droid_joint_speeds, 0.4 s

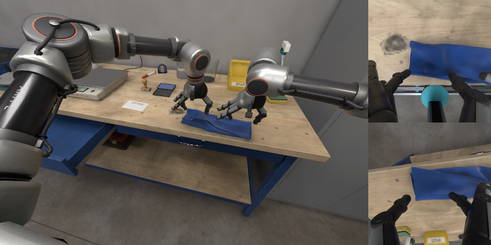R joints 100 25 -92 102 87 -88 -10, 633 -95 235, 22 -1 -98, 5 100 0, 79, tips 0 -49 145, 23 98 134, 0 48 146, -23 100 131. L joints 115 20 -119 74 -70 70 -46, 652 103 234, 21 -1 -98, -6 -100 0, 79, tips 0 49 145, 23 -102 129, 0 -47 147, -23 -95 135. Torso joints 610. Base. Camera 132 21 602, 74 19 -65, 25 -97 0

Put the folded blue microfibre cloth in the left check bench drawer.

[-0.06, -0.24, 0.02, -0.68, 0.43, -0.15, -0.45, 0.37, 0.000, 0.000, 0.000, 0.000, 0.000, 0.000, 0.000, 0.000, 0.000, 0.000, 0.000, 0.000, -0.28, -0.27, 0.03, -0.77, 0.35, 0.49, -0.50, 0.37, 0.000, 0.000, 0.000, 0.000, 0.000, 0.000, 0.000, 0.000, 0.000, 0.000, 0.000, 0.000, 0.000, 0.000, 0.000, 0.000]
